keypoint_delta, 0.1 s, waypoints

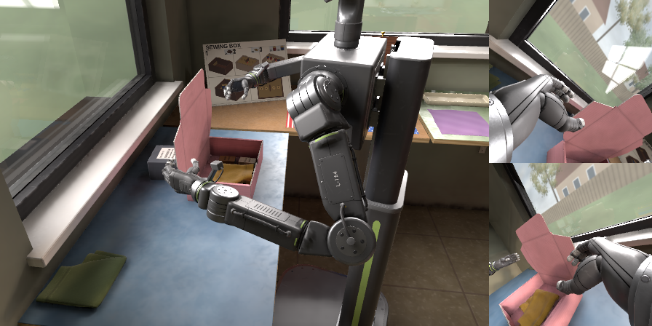R -36 544 1370, -8 35 -93, -97 -23 0, 41, tips 13 13 105, 17 66 105, 3 66 105, -11 66 102, -23 68 92. L -169 530 866, -10 1 100, 100 0 10, 42, tips 13 -12 104, 18 -67 106, 4 -67 105, -11 -67 102, -23 -69 92. Base. Camera 753, -1 52 85, 100 1 0

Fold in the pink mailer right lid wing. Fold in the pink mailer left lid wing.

R499509513471467486480475503t500500500i500500500m500500500r500500500l500500500 L500500499495500500504500501i500499500m500499500r500500500l500500500 B500500500
